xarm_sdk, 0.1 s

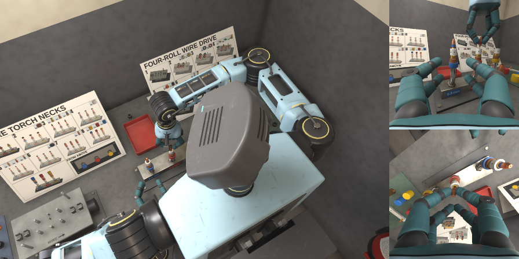R 369 27 186, 1 0 -100, 47 88 0, 5, tips 18 -11 130, 19 10 131, -19 6 130, -19 -6 130. L 290 151 120, 90 -38 22, -39 -92 0, 42, tips 19 29 131, 19 -30 132, -19 -29 131, -19 29 131. Base. Camera -88 165 1079, 45 -23 -86, -49 -87 -2
right.set_servo_cartesian([369.4, 26.8, 186.5, 180.0, 0.3, 152.0])
right.set_gripper_position(39)
right.move_thumb(18.2, -11.2, 130.4)
right.move_index(18.6, 10.1, 130.7)
right.move_middle(-18.6, 6.2, 130.0)
right.move_ring(-18.6, -6.4, 130.0)
left.set_servo_cartesian([290.1, 151.4, 119.6, 0.3, -77.4, 156.8])
left.set_gripper_position(321)
left.move_thumb(18.6, 28.8, 131.1)
left.move_index(18.6, -29.6, 131.5)
left.move_middle(-18.6, -28.6, 131.4)
left.move_ring(-18.6, 28.9, 131.1)
base.move(0.0, 0.0, 0.0)

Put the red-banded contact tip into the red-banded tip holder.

right.set_servo_cartesian([369.3, 26.9, 185.4, 180.0, 0.3, 152.1])
right.set_gripper_position(0)
right.move_thumb(18.2, -8.1, 129.2)
right.move_index(18.6, 4.0, 128.4)
right.move_middle(-18.6, 1.6, 127.9)
right.move_ring(-18.6, -1.8, 127.9)
left.set_gripper_position(319)
left.move_index(18.6, -29.2, 131.5)
left.move_middle(-18.6, -28.4, 131.1)
left.move_ring(-18.6, 29.2, 131.1)
base.move(-0.1, 0.0, 0.0)
